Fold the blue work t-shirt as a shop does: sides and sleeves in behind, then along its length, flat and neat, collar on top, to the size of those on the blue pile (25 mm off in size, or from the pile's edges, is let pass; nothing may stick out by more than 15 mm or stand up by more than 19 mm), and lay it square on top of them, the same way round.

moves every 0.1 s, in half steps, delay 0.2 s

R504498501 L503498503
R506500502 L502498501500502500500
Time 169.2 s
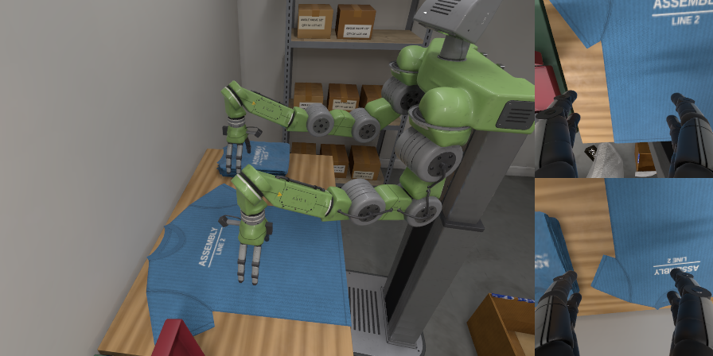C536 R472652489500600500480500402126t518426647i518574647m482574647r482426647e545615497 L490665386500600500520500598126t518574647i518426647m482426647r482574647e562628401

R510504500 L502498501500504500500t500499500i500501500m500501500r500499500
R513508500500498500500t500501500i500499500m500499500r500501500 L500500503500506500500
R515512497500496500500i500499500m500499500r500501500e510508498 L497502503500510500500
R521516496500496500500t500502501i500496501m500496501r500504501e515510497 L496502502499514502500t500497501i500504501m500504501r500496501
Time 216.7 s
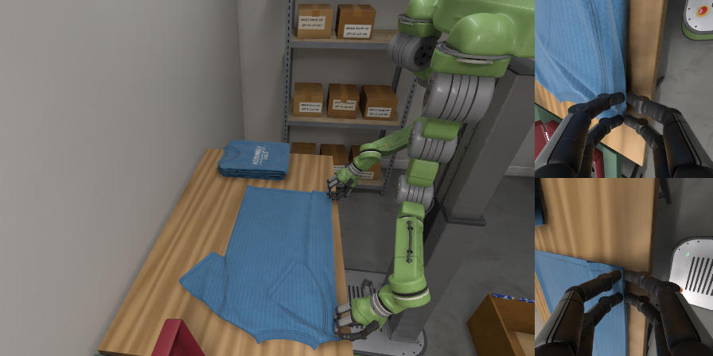C536 R569709507451587506586550490006t519488645i518510645m482510645r482489645e667622524 L551709358451587506586550489000t518509645i518494644m482493644r482508645e608641425

R506494499t500493500i500507500m500508500r500492500 L506494499t500510502i500487502m500488502r500512502
R508492499t500498500i500501500m500502500r500498500 L506492499t500503501i500495501m500495501r500505501
R511482499499500494500t500493500i500507500m500507500r500493500e509500508 L511482499498500496500t500507500i500492500m500492500r500508500e499498502
R513470497499500489500t500498500i500503500m500502500r500498500e513500497 L514472499498500490500t500501500i500498500m500498500r500502500
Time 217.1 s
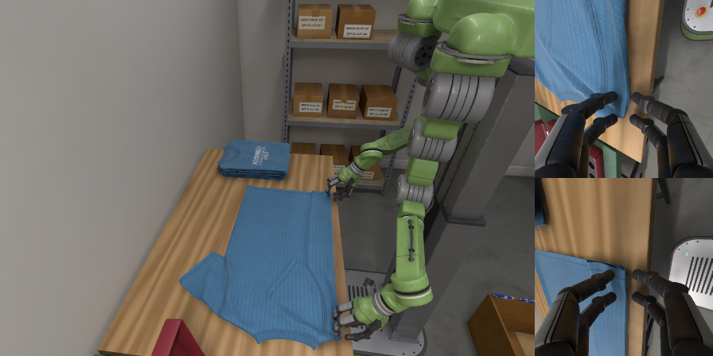C536 R570708507451587506586550490025t519479647i518520647m482521646r482479647e667621525 L552708358451587506586550489021t518519647i518482647m482482646r482518647e608640426

R513458497497500487500t500494500i500507500m500507500r500493500e512498489 L514458499499500486500t500506500i500494500m500494500r500506500
R511448499499500486500t500498500i500502500m500502500r500498500e511496483 L511448499499500486500t500502500i500498500m500498500r500502500
R506444499499500486500t500493500i500507500m500507500r500493500e505502475 L504444498500500487500t500507500i500493500m500493500r500507500
R497448500499500486500t500494500i500507500m500506500r500493500e497510469 L496448499500500487500t500508500i500491500m500491500r500509500
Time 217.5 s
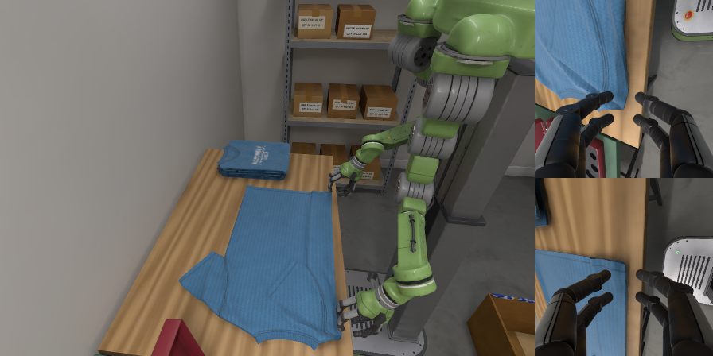C536 R573701507457590505590543489036t519474647i518526647m482526647r482474647e670621525 L555700358458590504590543489032t518524647i518476647m482476647r482524647e608639427

R494468501e494510479 L494468501
Re495506493 L497490500
Rr500499500
R500500500
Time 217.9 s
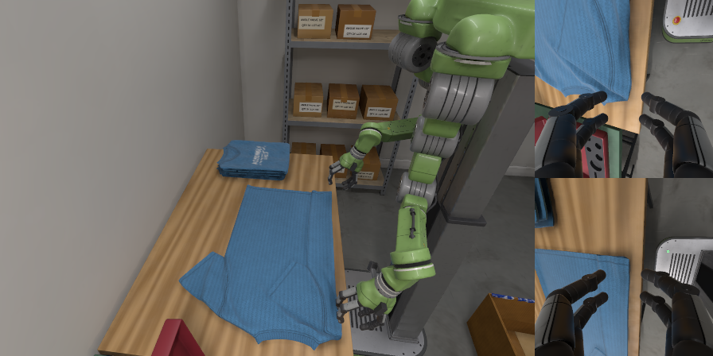C536 R574692507464593504593536489049t519467647i518533647m482532647r482467647e671621520 L556692358464593504593536489048t518532647i518468647m482468647r482532647e609638426

hold
hold
R493498502 L492498504500500497500
R486496501500500497500 L481496508
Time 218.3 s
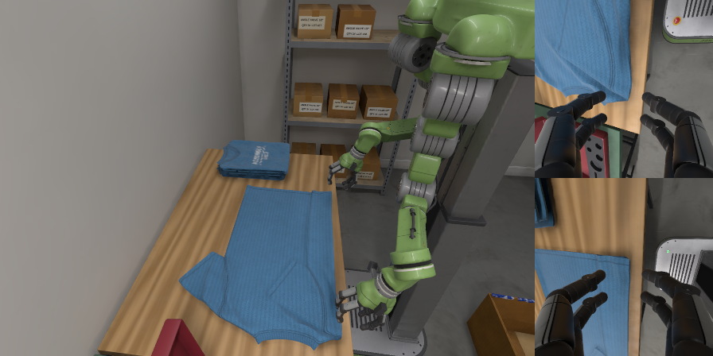C536 R574692507464593504593536489050t519467647i518533647m482532647r482467647e670622521 L555692358464593504592536489050t518533647i518467647m482467647r482533647e609638425

R476494501 L467494512500500497500
R467494502499500494500i500499500 L453494516499500494500i500501500
R456490503499500492500 L441492522499500494500
R448488504499500492500 L429488524499500494500
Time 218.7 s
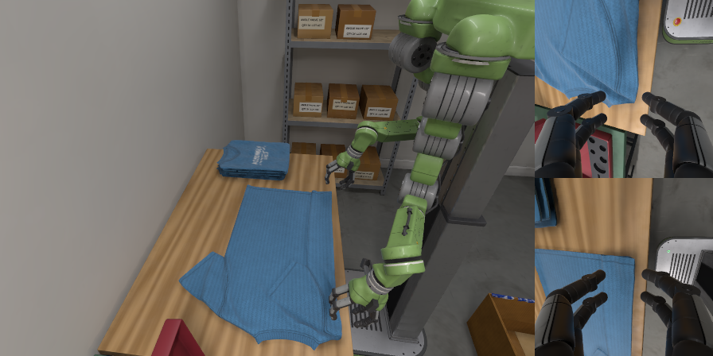C536 R570691507466594504593534489050t519467647i518533647m482533647r482467647e668624518 L550691360466594504593534489050t518533647i518467647m482467647r482533647e610638424

R438486503499500492500 L418486528499500492500
R432484504499500492500r500501500 L409484532500500490500m500501500r500499500
R431484506499500489500 L405482534499500492500
R431484506499500489500 L404484535499502492500
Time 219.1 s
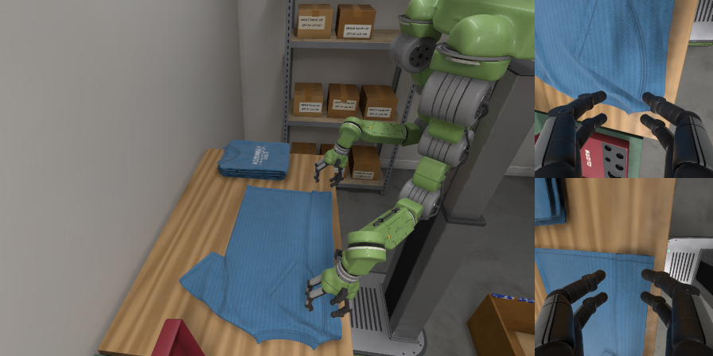C536 R558688508472596503595529489049t519467647i518533647m482533647r482467647e654632512 L534688365473596503596527488049t518533647i518467647m482467647r482533647e608639416

R431484506499500489500 L404484535500502490500
R432484504500500490500t500501500m500499500 L405482534499500492500t500499500
R432482504499500492500 L408482534501500493500
R434482505498500490500 L408482534501500493500
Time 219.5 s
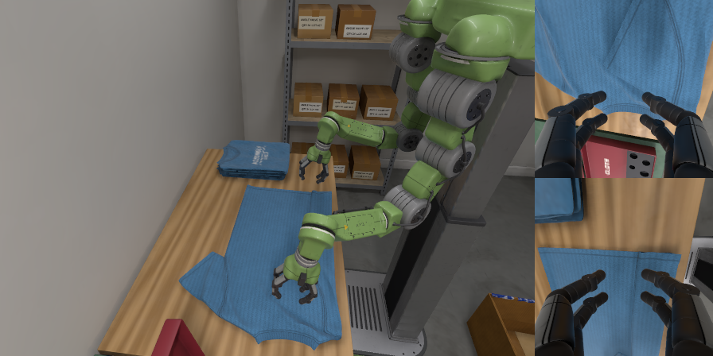C536 R541685509481598502597519489049t519467647i518532647m482532647r482468647e628638509 L510685374482598501598518488049t518533647i518468647m482468647r482532647e590637405

R434482505498500490500 L408482534499500492500
R434484505499500492500i500499500r500501500e450494501 L408482534499500492500i500501500m500501500r500499500e404472488
R435484507500500490500 L410482535499500492500
R435482507499502489500 L413482534499500492500
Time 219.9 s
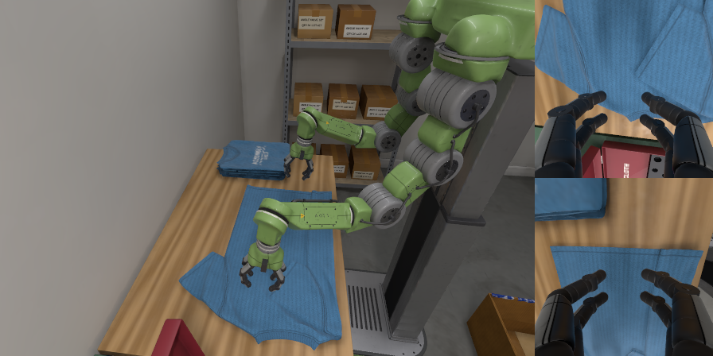C536 R527681509487599501598513488048t519468647i518532647m482532647r482468647e613638509 L492682380488599501599512488048t518532647i518468647m482468647r482532647e575632402

R439482505499502492500 L418482531501500493500
R448486504499500494500t500501500m500499500 L427484526499500494500t500499500
R456488503499498494500 L439486525498500496500
R463488504499500494500 L447486521498500496500
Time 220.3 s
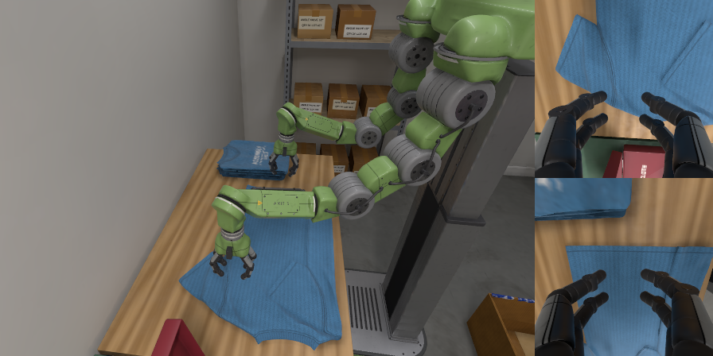C536 R513678510495600501599505487048t519468647i518532647m482532647r482468647e594633509 L472679387496600501599505488047t518532647i518468647m482469647r482532647e553622401

R471490504498500496500 L458488517500500497500
R476492504500500497500 L466490513501502498500
R483494502 L477494509
R490494500500500500500 L484494507500500500500
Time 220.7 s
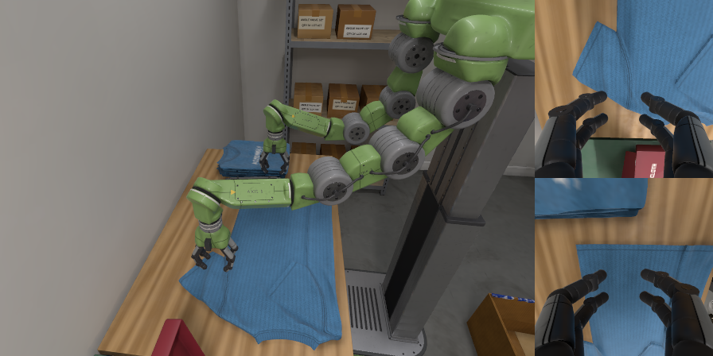C536 R505677511499600500599501488047t519469647i518532647m482531647r482468647e583629509 L461677391500600500599500488047t518531647i518468647m482469647r482532647e539611402

R497496500
Re489510501
R502498501
hold
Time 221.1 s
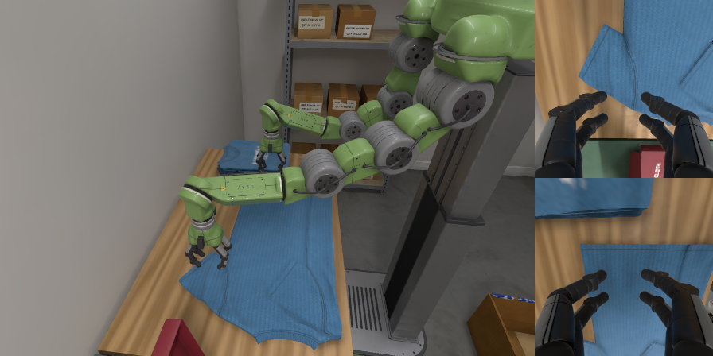C536 R503676511500600500599500488047t519469647i518532647m482531647r482468647e579628509 L457676392501600500599499488047t518531647i518468647m482469647r482532647e534605402

hold
hold
R504500501 L504496501
L506496502
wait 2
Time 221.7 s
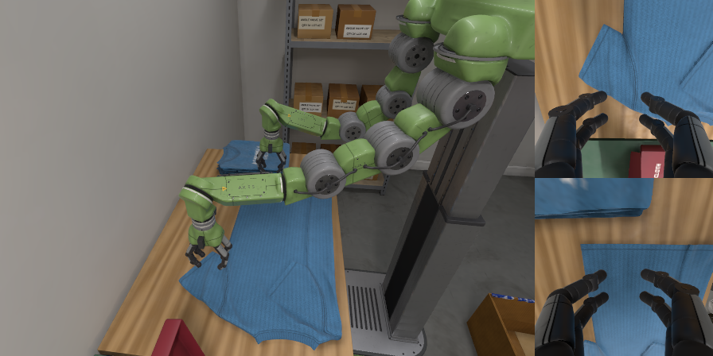C536 R503676511500600500599500488047t519469647i518532647m482531647r482468647e579629509 L457676392500600500599500488047t518531647i518468647m482469647r482532647e534606402

hold
B503499500
B512496500
B524492500
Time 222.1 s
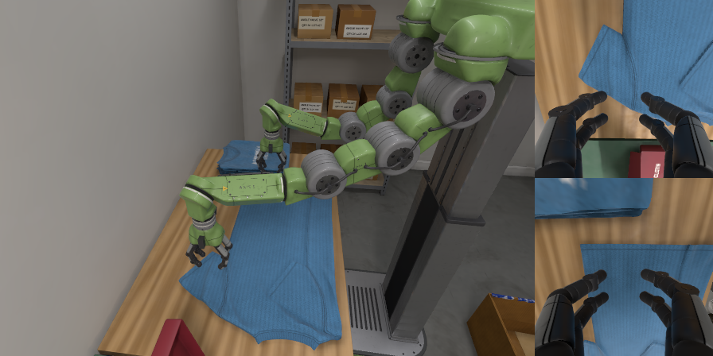C536 R503676511500600500599500488047t519469647i518532647m482531647r482468647e579629509 L458676393500600500599500488047t518531647i518468647m482469647r482532647e534606402

L495500506498500499500 B532489501
B535488501
R495504506498500499500 B533489500
B525492500
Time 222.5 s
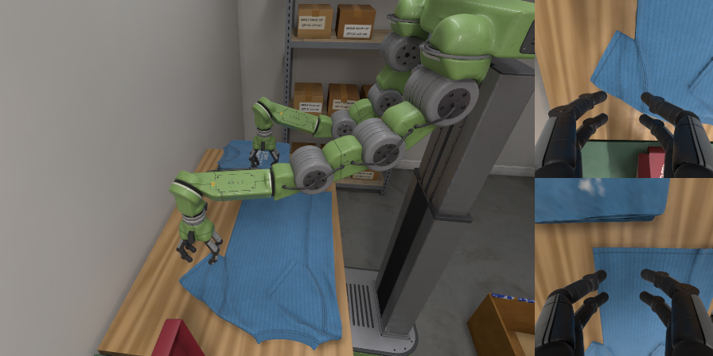C536 R493676516500600500599500488047t519469647i518532647m482531647r482468647e570628514 L448676397500600500599500488047t518531647i518468647m482469647r482532647e525605406

B512496500
L519490492
hold
hold
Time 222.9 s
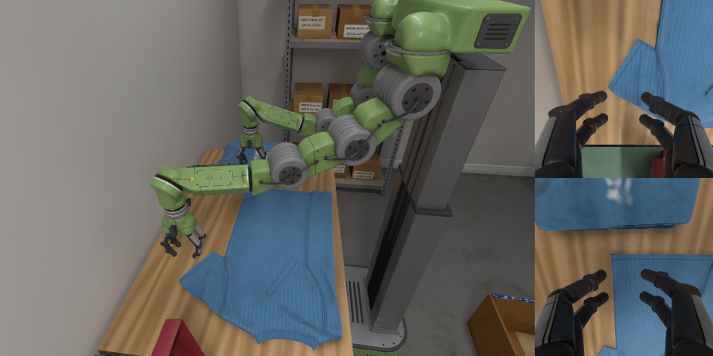C536 R483677521501600499599499488047t519469647i518532647m482531647r482468647e561629519 L437677403501600499599499488047t518531647i518468647m482469647r482532647e516606412

hold
hold
hold
hold
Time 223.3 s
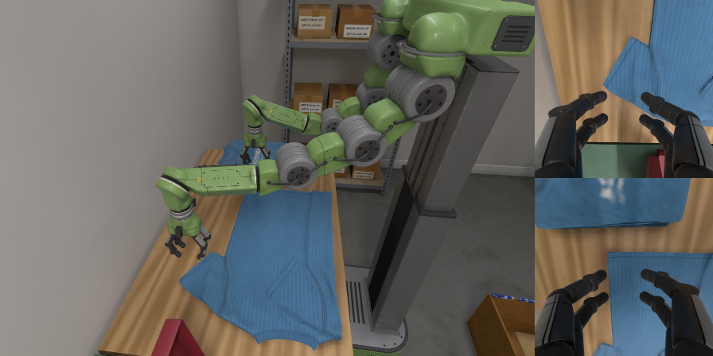C536 R485675520500600500599500488047t519469647i518532647m482531647r482468647e561628519 L440676401500600500599500488047t518531647i518468647m482469647r482532647e516606411

hold
hold
hold
R502504501 L504504501
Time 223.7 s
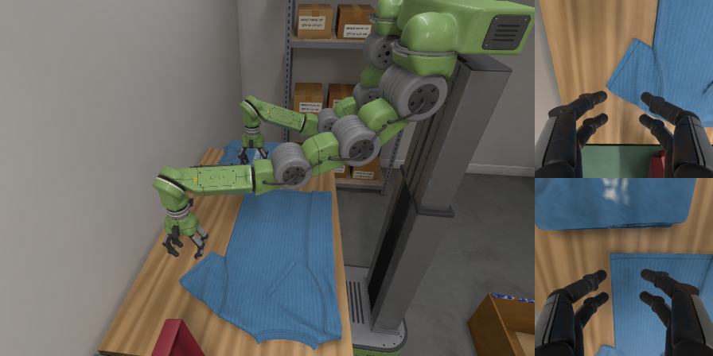C536 R484676521500600500599500488047t519469647i518532647m482531647r482468647e561629519 L439676402501600500599499488047t518531647i518468647m482469647r482532647e516606412

R497518503e494516501 L500518503e494512501
R499534502e494534501 L499532504e494530501
R500546500e497542500 L502544501e496538499
R502548501e497542500 L503548500e496538499
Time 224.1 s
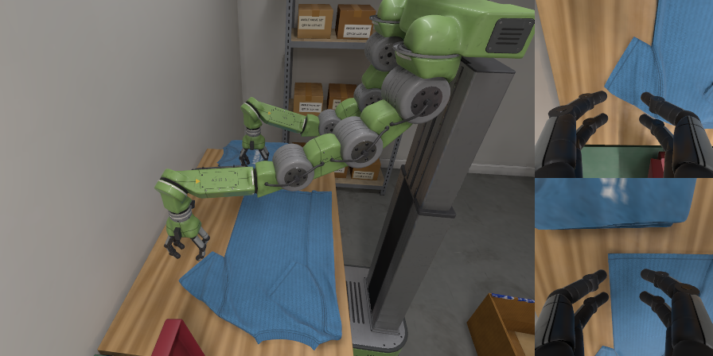C536 R485679520500600500599500488047t519469647i518532647m482531647r482468647e560630519 L439679402500600500599499488047t518531647i518468647m482469647r482532647e516607411

R504544501e497542500 L506544499e496538499
R504538501e497542500 L504536501e497538500
R503540500e497542500 L504538501e496538502
R502540501e497540500 L503540503e497538500
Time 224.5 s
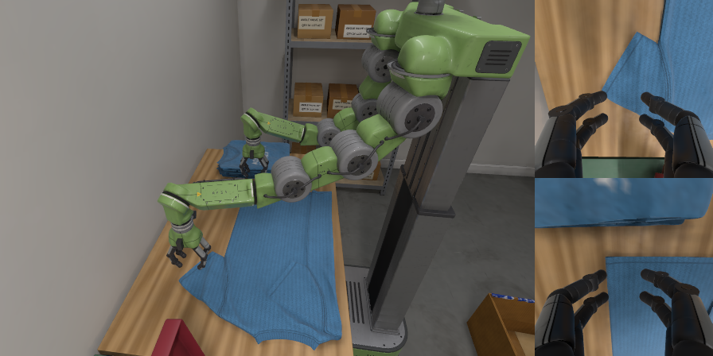C536 R484690520500600500599500488047t519469647i518532647m482531647r482468647e561640519 L439690402501600500599499488047t518531647i518468647m482469647r482532647e516616411

R502538501e497540500 L502538501e496538499
R502536501e497540500 L502534501e497538500
R502524501e494534501 L504524501e497536500
R503508500 L504508501
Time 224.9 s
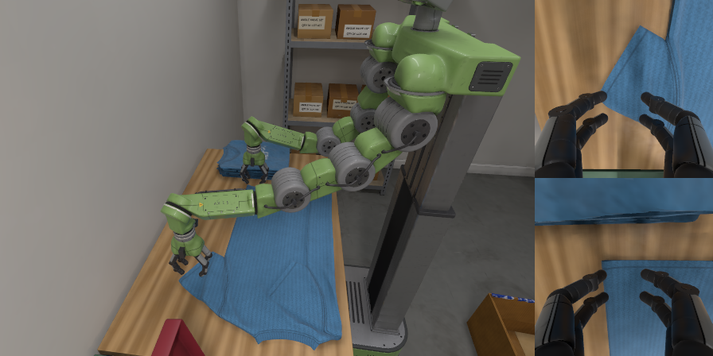C536 R484699520500600500599500488047t519469647i518532647m482531647r482468647e561649519 L439699402501600500599499488047t518531647i518468647m482469647r482532647e515626411

hold
hold
hold
hold
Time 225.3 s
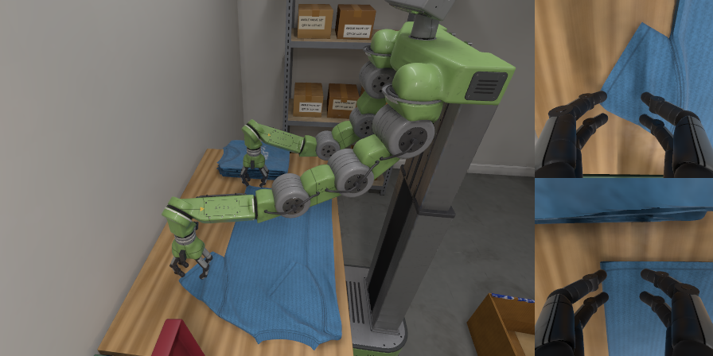C536 R484701520500600500599500488047t519469647i518532647m482531647r482468647e560653519 L439701402500600500599500488047t518531647i518468647m482469647r482532647e516631411

R496512499 L500510500
R493524496 L498522499
R494530495 L498530496
R497532495 L500532497
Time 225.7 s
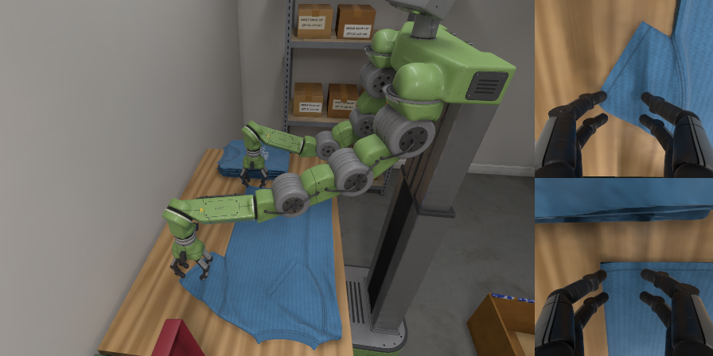C536 R484703520500600500599500488047t519469647i518532647m482531647r482468647e560654519 L439703402501600500599499488047t518531647i518468647m482469647r482532647e515630411

R500526497 L501524498
R502518501 L503516500
R503512503 L504508501
R504508501 L506504502
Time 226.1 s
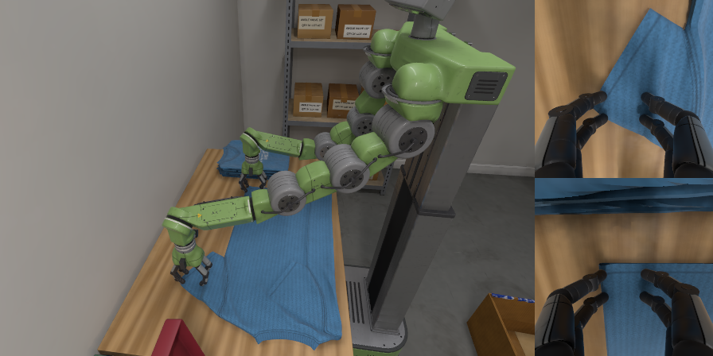C536 R482709519500600500599500488047t519469647i518532647m482531647r482469647e559655518 L438709401501600500599499488047t518531647i518468647m482469647r482532647e513628411

hold
R502500501 L504500501
Li500501500
hold
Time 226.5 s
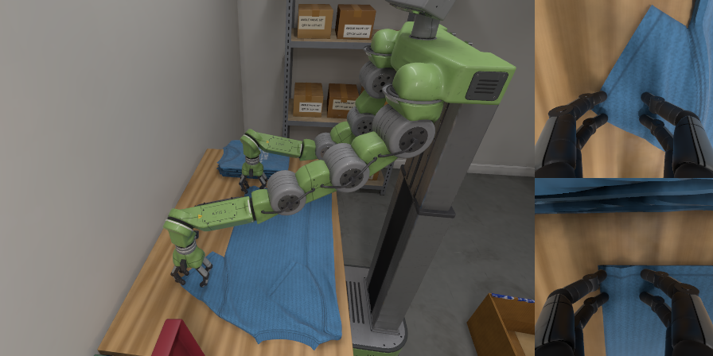C536 R483711519500600500599500488046t519469647i518531647m482531647r482469647e560655518 L438710401500600500599500488047t518531647i518468647m482469647r482532647e512628411

Lr500499500
R502502501
L504502501i500501499
R502504501i500499500
Rm500501500
L504504501t500500499
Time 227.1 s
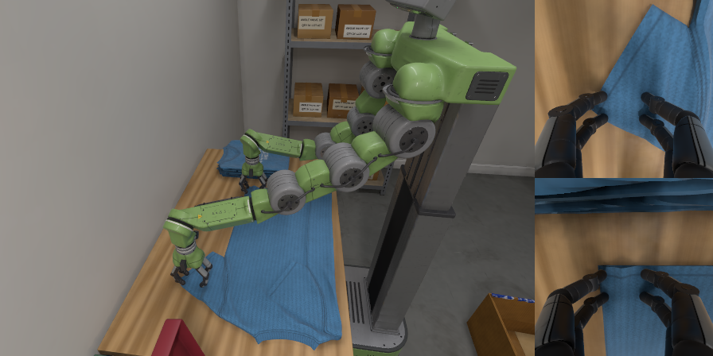C536 R483711519500600500599500488046t519469647i518531647m482531647r482469647e560655518 L438711401500600500599500488046t518531647i518469646m482469647r482531647e512627411

Ri500499500
Lr500499499
Li500500501
hold
Rt500502500m500499500r500501500 Lm500501500r500499500
Rt500505499i500493499m500493499r500507499 Lt500498500i500503500m500503500r500497500
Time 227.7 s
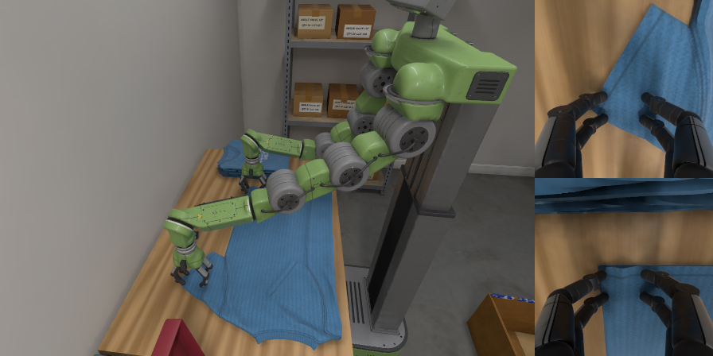C536 R483711519500600500599500488046t519469647i518531647m482531647r482469647e559655518 L438711401500600500599500488046t518531646i518470646m482469646r482531646e512627411

Rt500513497i500482496m500482496r500518496 Lt500487497i500518495m500518495r500482496
Rt500518495i500473492m500474492r500526492 Lt500478493i500531489m500532489r500469489
Rt500513497i500481495m500482495r500518495 Lt500476492i500533487m500533487r500467487
R503500500t500505499i500493499m500494499r500506499 L504498501t500488497i500515495m500515495r500485495
R503500500t500500502i500502503m500502503r500499503 L504498501t500497502i500501503m500504501r500496501
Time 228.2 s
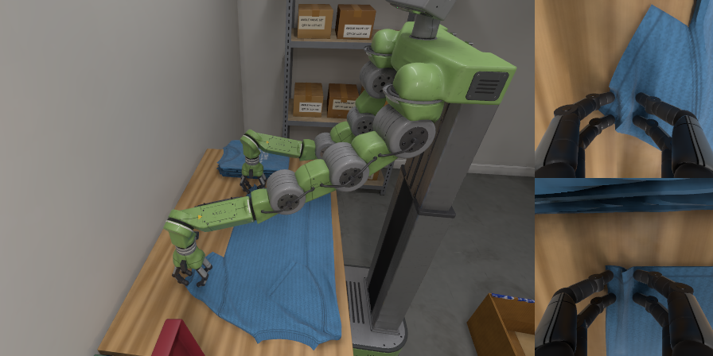C536 R483711519500600500599500488018t519482644i518516643m482515643r482485643e559655518 L438711401500600500599500488017t518519643i518486642m482486642r482515642e512627411

Rt500498502i500505503m500504503r500497502 L504500501t500500502i500497504m500500502r500499502
R503502503t500498502i500505503m500504503r500497502 Lt500501502i500496503m500499502r500501502
R502504501r500497502 L504504501i500496503m500498502r500502502
R502506501i500504502m500503502r500497502 Lt500502502i500496502m500497502r500503502
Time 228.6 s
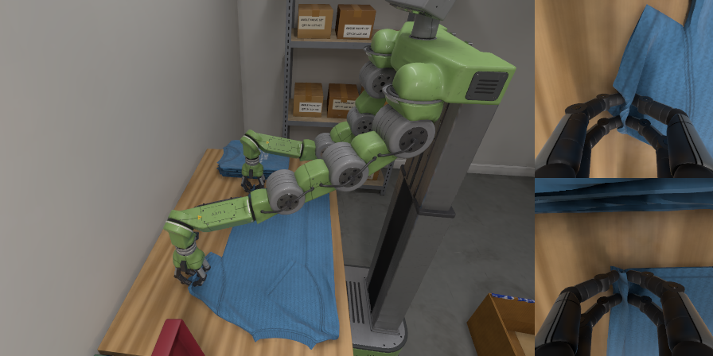C536 R483711519500600500599500488009t519486644i518511643m482512644r482489644e560655518 L438711401500600500599500488003t518512643i518493642m482491642r482509643e511626411

Rm500503502 L506506502t500503502i500496502m500497502r500503502
R503506500 Li500496502m500497502r500503502
Rt500497502i500505502m500505502r500496502 Lt500504502i500495502m500496502r500505502
Rt500493502i500509502m500509502r500491502 Lt500509502i500490502m500491502r500509502
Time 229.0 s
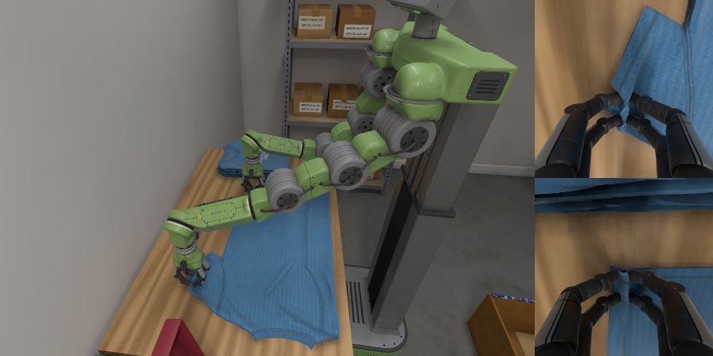C536 R483711519500600500599500488010t519486645i518513644m482512645r482488645e560655518 L438711401500600500599500488006t518512644i518490644m482489644r482511644e511626410

R503504500t500489502i500512502m500513502r500488502 Lt500512502i500486502m500486502r500514502
Rt500489501i500512502m500512502r500488501 Lt500512502i500486502m500486502r500513502
Rt500491501i500511502m500511502r500489501 L507508501t500511502i500487502m500487502r500512502
Rt500493500i500509501m500510501r500491501 L507508501t500509502i500489502m500490502r500510502
R504504501i500508501m500509501r500493501 L507508501t500508501i500491502m500491501r500509501
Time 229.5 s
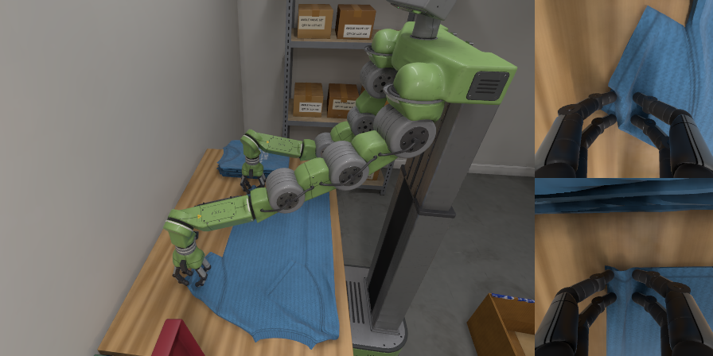C536 R482711519500600500599500488027t519478646i518520646m482520646r482479646e559655518 L438711401500600500599500488024t518521645i518480645m482480646r482520645e511626411

Rt500498500i500504501m500504501r500497500 L509508502t500503501i500495501m500496501r500505501
Rt500505499i500494499m500493499r500507499 L509506502t500496499i500505499m500506499r500494499
Rt500516495i500479493m500478493r500522493 Lt500484496i500520494m500522494r500479494
Rt500524491i500467486m500466485r500534486 Lt500476491i500532487m500534486r500467486
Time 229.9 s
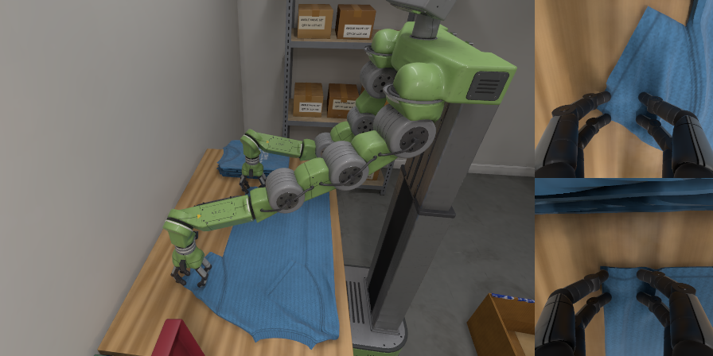C536 R483711519500600500599500488038t519472646i518526646m482526646r482473646e559655518 L438711401500600500599500488037t518527646i518474646m482473646r482526646e511626411

Rt500523491i500469485m500469485r500531485 Lt500477490i500531485m500531484r500469485
R502500501t500514496i500482493m500481492r500519492 Lt500487495i500517493m500518492r500481492
R503502500t500507499i500491498m500488496r500512496 L504500501t500493499i500507499m500511497r500489497
Rt500503500i500496500m500493499r500507499 Lt500497501i500502502m500506500r500494500
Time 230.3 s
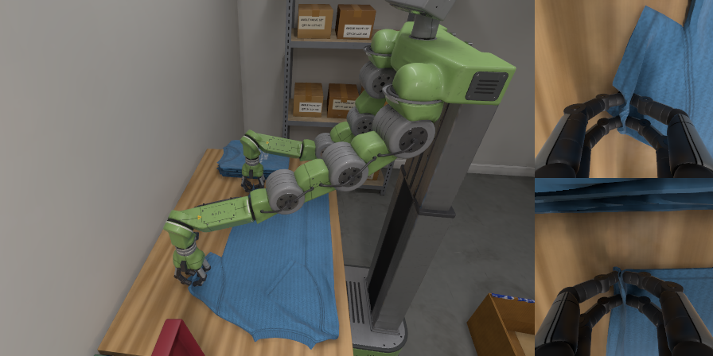C536 R483712519500600500599500488000t519489641i518505639m482507640r482492641e560656518 L438712401501600500599499488001t518511642i518494640m482492641r482509641e511627411

R502504501t500501500i500499501m500496500r500504500 L506504502t500499501i500499502m500503500r500497500
Rt500500501i500502502m500499501r500501501 Lt500500501i500498502m500501501r500499501
R502506501t500498502i500503503m500501502r500499502 Lt500501501i500497502m500499501r500501501
Ri500504503m500502502r500498502 Lt500502502i500496502m500498502r500502502
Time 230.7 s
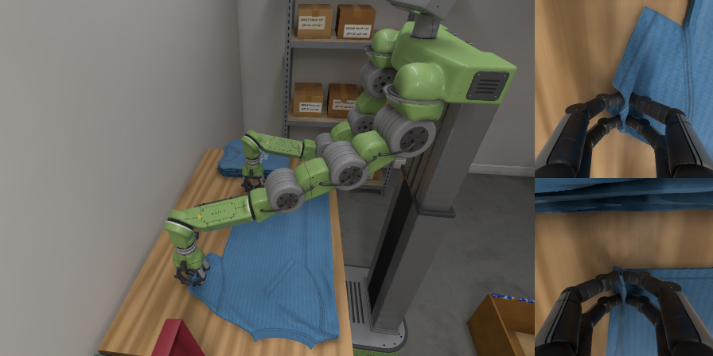C536 R483711519500600500599500488003t519489644i518507643m482508644r482491644e560655518 L438711401500600500599500488003t518511644i518491643m482491644r482509644e511626411

Ri500503502
Rt500498501i500504501m500503501r500498501 Lt500503502i500496502m500497502r500503502
Rt500496502i500507502m500506502r500495502 Lt500505502i500494502m500494502r500505502
Rt500494502i500509502m500509502r500492502 Lt500507502i500493502m500492502r500508502
Ri500509503m500509502r500492502 L507508501i500492502m500492502r500508502
R503506500t500494502i500509503m500509502r500491502 L507506501t500507502i500492502m500492502r500509502
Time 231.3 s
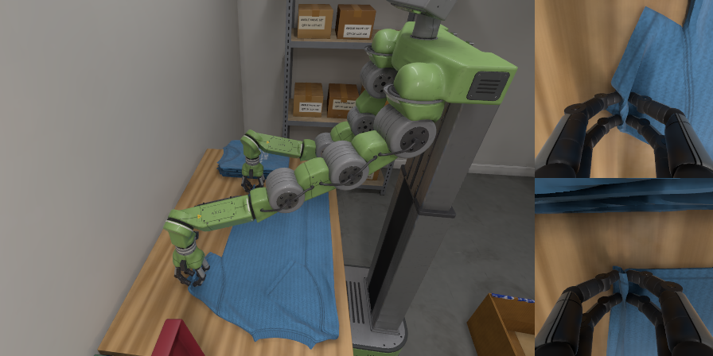C536 R482711519500600500599500488007t519487645i518510644m482510644r482490645e560655518 L438711401500600500599500488007t518512645i518488645m482489645r482510645e511626411

Rt500497502i500505503m500505503r500495502 Lt500503502i500496502m500496502r500505502
Rt500502500i500499500m500498500r500503500 Lt500499500i500502500m500503500r500497500
Rt500507498i500491497m500490497r500512497 Lt500493498i500510497m500511496r500489497
Rt500511496i500485494m500484494r500517494 Lt500490496i500515494m500516493r500484494
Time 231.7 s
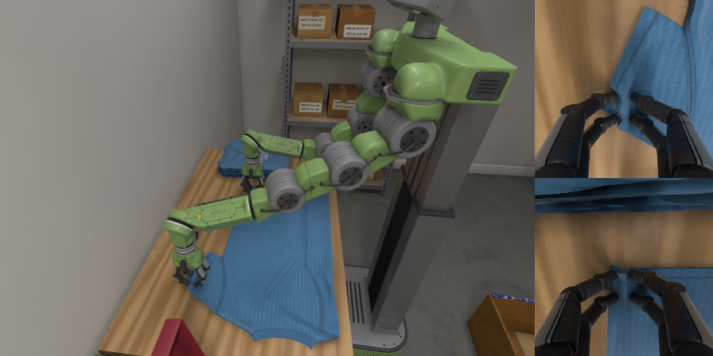C536 R482711519499600500599501488014t519484646i518514646m482515646r482484646e559655518 L438711401500600500599500488015t518515646i518484646m482485646r482515646e511626411

Ri500488496m500488496r500513495 Lt500491497m500513495
Rt500511495i500485493m500484493r500516492 Lt500488495i500516493m500518492r500482491
Ri500486494 Lt500488495i500516492m500519491r500481491
Rt500518491i500476487m500474486r500526485 Lt500481490i500525485m500528483r500472483
Rt500520489i500473484m500471483r500529482 L504506501t500480489i500527484m500529482r500470482
Rt500521489i500473483m500471482r500530482 Lt500480489
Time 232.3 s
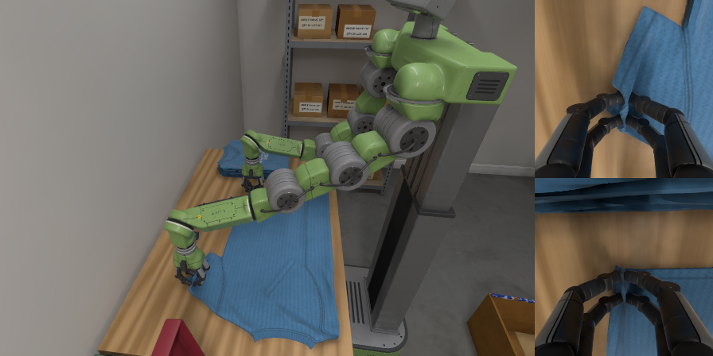C536 R482711519500600500599500488000t519490644i518506643m482508644r482492644e560655518 L438711401500600500599500488001t519510644i518493643m482492644r482509644e511626411

hold
hold
R503506500i500473483
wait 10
R502504501 L504502501502498501500
R503502500 L506496502
R504498501 L507488501
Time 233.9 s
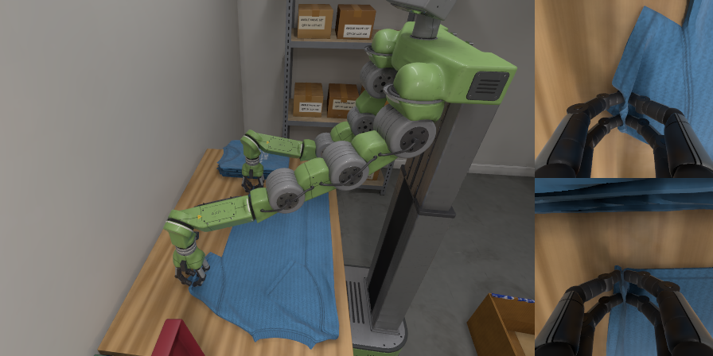C536 R483711519500600500599500488000t519491645i518506643m482508644r482492644e560655518 L438711401500600500599500488001t519509644i518493643m482492644r482508644e511626410

R504496501 L507480501
R506492502m500471482 L512472502
R507490501 L516466500
R508488499 L521462499
